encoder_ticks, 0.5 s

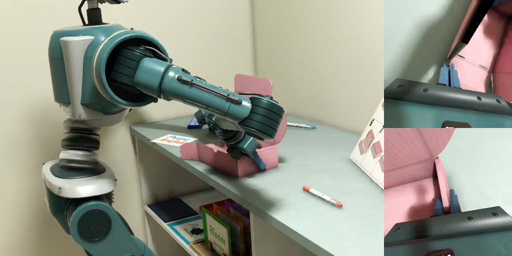R joints 62 40 -97 121 20 -76 88, 438 -108 824, 60 6 -79, 10 -100 0, 10. L joints 81 55 -108 104 97 -36 -30, 462 158 839, 18 -53 -83, -94 -33 1, 2. Torso joints 393. Base. Camera -323 -1408 1338, 38 89 -25, 91 -41 -8
2757,2503,940,3426,2280,1186,3047,10,2969,2673,824,3227,3147,1633,1706,2,393,0,0,2048

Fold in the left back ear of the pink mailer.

2774,2500,929,3434,2282,1175,3062,9,2970,2670,826,3228,3153,1628,1703,0,392,0,0,2048
